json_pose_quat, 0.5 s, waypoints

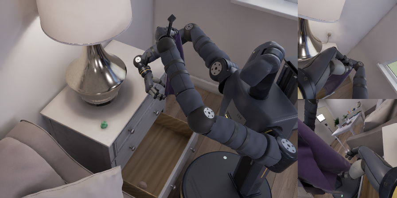R 295 -357 823, -72 59 -37, 63 78 0, 50, tips 14 14 125, 24 79 125, 7 79 126, -10 40 66, -21 40 59. L 266 -379 1181, -79 -47 -41, -56 82 13, 0, tips 14 -39 125, 24 -48 125, 7 -48 126, -10 -43 56, -22 -42 51. Camera 692 661 2007, -19 -63 -75, -96 28 1
{"right": {"position": [0.295, -0.357, 0.823], "rotation": [0.527, -0.277, -0.781, -0.187], "gripper": 0.050, "thumb": [0.014, 0.014, 0.125], "index": [0.024, 0.079, 0.125], "middle": [0.007, 0.079, 0.126], "ring": [-0.010, 0.040, 0.066], "little": [-0.021, 0.040, 0.059]}, "left": {"position": [0.266, -0.379, 1.181], "rotation": [0.535, 0.281, -0.790, 0.106], "gripper": 0.000, "thumb": [0.014, -0.039, 0.125], "index": [0.024, -0.048, 0.125], "middle": [0.007, -0.048, 0.126], "ring": [-0.010, -0.043, 0.056], "little": [-0.022, -0.042, 0.051]}}

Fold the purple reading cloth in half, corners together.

{"right": {"position": [0.293, -0.353, 0.821], "gripper": 0.040, "thumb": [0.015, 0.020, 0.125], "index": [0.024, 0.074, 0.126], "middle": [0.007, 0.074, 0.126], "ring": [-0.010, 0.041, 0.065]}, "left": {"thumb": [0.020, -0.074, 0.106], "index": [0.018, -0.031, 0.117], "middle": [0.004, -0.030, 0.115], "ring": [-0.010, -0.044, 0.056], "little": [-0.021, -0.042, 0.051]}}
